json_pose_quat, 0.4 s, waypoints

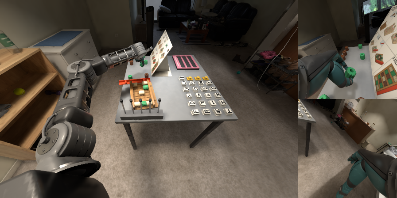R 433 -365 162, 0 0 -100, 100 0 0, 96, tips 15 -12 123, 21 106 124, 4 106 125, -13 107 122. L 502 805 116, 31 13 -94, 9 -99 -11, 17, tips 15 -25 124, 15 -69 125, 6 -45 63, -10 -43 55. Base. Head 63 49. Camera 195 70 554, 30 59 -75, 89 -45 0
{"right": {"position": [0.433, -0.365, 0.162], "rotation": [0.000, -0.707, -0.707, 0.000], "gripper": 0.096, "thumb": [0.015, -0.012, 0.123], "index": [0.021, 0.106, 0.124], "middle": [0.004, 0.106, 0.125], "ring": [-0.013, 0.107, 0.122]}, "left": {"position": [0.502, 0.805, 0.116], "rotation": [0.061, -0.984, -0.037, -0.162], "gripper": 0.017, "thumb": [0.015, -0.025, 0.124], "index": [0.015, -0.069, 0.125], "middle": [0.006, -0.045, 0.063], "ring": [-0.010, -0.043, 0.055]}, "base": [0.000, 0.000, 0.000], "head": [1.100, 0.850]}

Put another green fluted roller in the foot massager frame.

{"left": {"position": [0.468, 0.746, 0.122], "rotation": [0.043, -0.996, 0.051, 0.065], "gripper": 0.001, "thumb": [0.016, -0.039, 0.121], "index": [0.017, -0.055, 0.122], "middle": [0.006, -0.044, 0.063], "ring": [-0.010, -0.042, 0.056]}, "head": [1.098, 0.851]}
